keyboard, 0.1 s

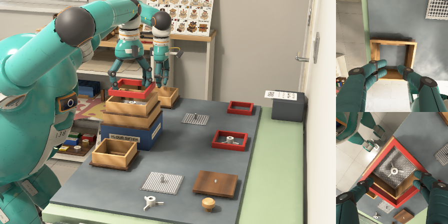R -112 493 1427, 0 100 0, 86 0 51, 87, tips 0 -49 146, 12 55 148, -12 55 148. L -20 596 1757, 0 100 0, -25 0 -97, 22, tips 0 20 145, 12 -19 147, -12 -19 146. Base. Camera 688, 0 38 93, 100 -1 0

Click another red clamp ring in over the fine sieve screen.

R> f3 k1 l1 z39 L> z6 thumb 0 4 0 index 0 -3 0 middle 0 -5 0
